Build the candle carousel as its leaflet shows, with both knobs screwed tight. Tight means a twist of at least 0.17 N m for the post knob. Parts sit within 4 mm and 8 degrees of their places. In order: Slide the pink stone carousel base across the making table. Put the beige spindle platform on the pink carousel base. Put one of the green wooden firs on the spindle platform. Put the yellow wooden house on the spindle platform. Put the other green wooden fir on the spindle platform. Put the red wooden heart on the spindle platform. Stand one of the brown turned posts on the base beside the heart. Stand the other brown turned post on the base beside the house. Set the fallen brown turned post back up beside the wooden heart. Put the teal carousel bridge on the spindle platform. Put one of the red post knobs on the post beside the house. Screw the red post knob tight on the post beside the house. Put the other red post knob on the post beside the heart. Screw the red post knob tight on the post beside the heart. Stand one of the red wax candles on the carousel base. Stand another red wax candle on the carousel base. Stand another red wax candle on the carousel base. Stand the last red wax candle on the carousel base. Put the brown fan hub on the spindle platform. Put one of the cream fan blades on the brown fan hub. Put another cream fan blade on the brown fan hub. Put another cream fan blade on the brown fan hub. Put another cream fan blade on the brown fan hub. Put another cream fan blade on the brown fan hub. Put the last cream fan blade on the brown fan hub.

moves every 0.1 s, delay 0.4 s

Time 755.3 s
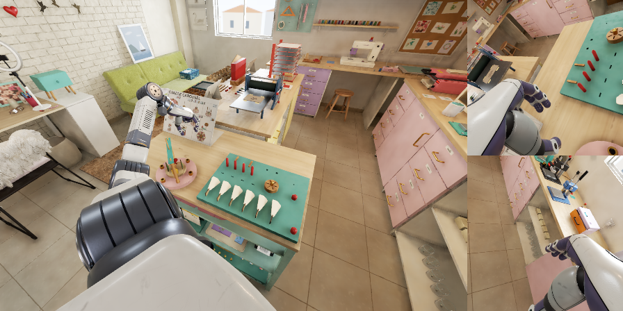C542 R613575276500600500592500538096t515488623i521606624m504606625r487607622l472604602e626541192 L452612414503600504413504451048t515485624i524422625m506422625r490460566l478461560e424599332 E551542

L564516477499489500500
L563518477499489499500
L562520477500490499500
L561522476500490500500
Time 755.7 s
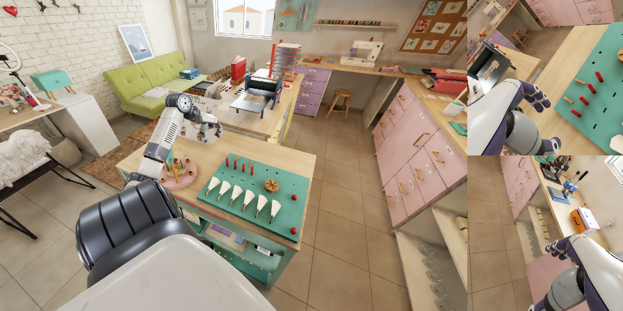C542 R613575276500600500592500538096t515488623i521606624m504606625r487607622l472604602e626541192 L479616406502600503423503436048t515485624i524422625m506422625r490460566l478461560e429609327 E551542

L560523475499490500500
L559523474499490500500
L559525474499490500500
L558527474500489500500
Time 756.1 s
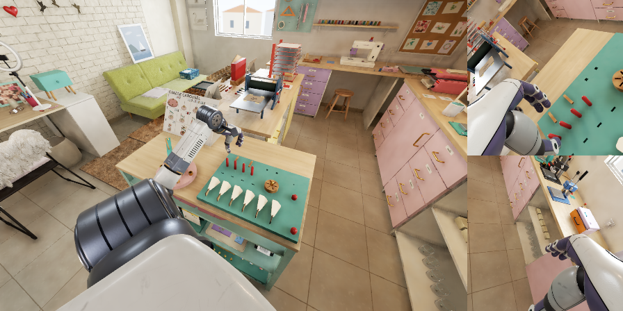C542 R613575276500600500592500538096t515488623i521606624m504606625r487607622l472604602e626541192 L504624397501600503434503425048t515485624i524422625m506422625r490460566l478461560e438616326 E551542

L556529475500489500500
L556531474499489499500
L556532474499489500500
L556532474499488500500
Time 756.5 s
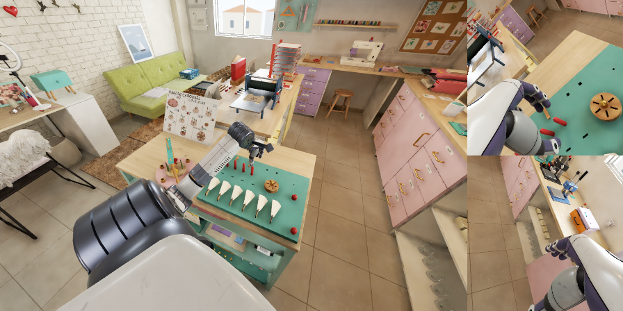C542 R613575276500600500592500538096t515488623i521606624m504606625r487607622l472604602e626541192 L528634387501600501445502416048t515485624i524422625m506422625r490460566l478461560e452623324 E551542

L554533474500488500500
L552534473500488500500
L543531476500490500500e532499488
L532524483500493499500e519495500
